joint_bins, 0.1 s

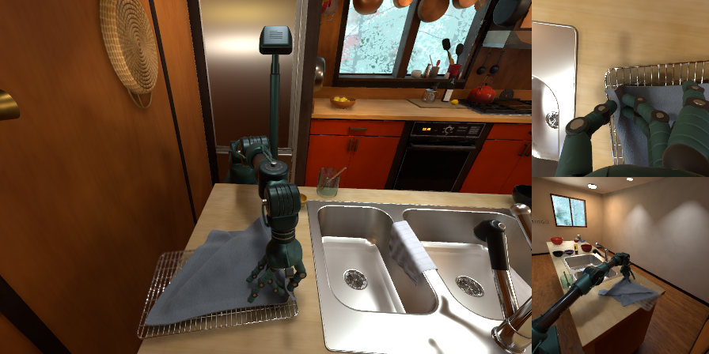R joints -17 60 30 0 75 98, 820 240 975, 25 7 -97, 15 -99 -3, 7, tips 0 -15 144, 35 91 138, 12 10 146, -12 10 146, -35 94 137. Camera 1212 213 1552, -85 -5 -52, -7 100 0

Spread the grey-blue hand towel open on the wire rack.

128 128 128 128 128 128 50 128 128 128 128 129 127 128 128 128 128 128 128 128 127 128
